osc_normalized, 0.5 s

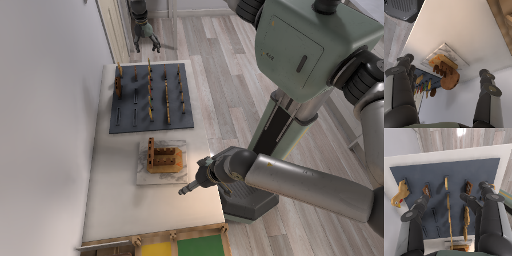R 322 -696 171, -5 2 -100, -90 43 5, 65, tips 0 -50 152, 23 69 150, 0 33 151, -23 61 151. L 503 84 184, 10 -41 -91, 97 24 0, 126, tips 0 76 145, 23 -74 147, 0 -74 147, -23 -74 147. Base. Camera 725 344 954, -34 -48 -81, -84 53 4

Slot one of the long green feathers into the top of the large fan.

[-0.006, -0.019, -0.168, -0.008, 0.011, 0.000, 0.20, 0.000, 0.034, -0.003, 0.000, -0.035, 0.008, 0.000, -0.026, -0.008, 0.000, -0.030, -0.001, 0.000, 0.000, 0.000, 0.000, 0.000, 0.000, -1.00, 0.000, 0.000, 0.000, 0.000, 0.000, 0.000, 0.000, 0.000, 0.000, 0.000, 0.000, 0.000, 0.000, 0.000, 0.000]
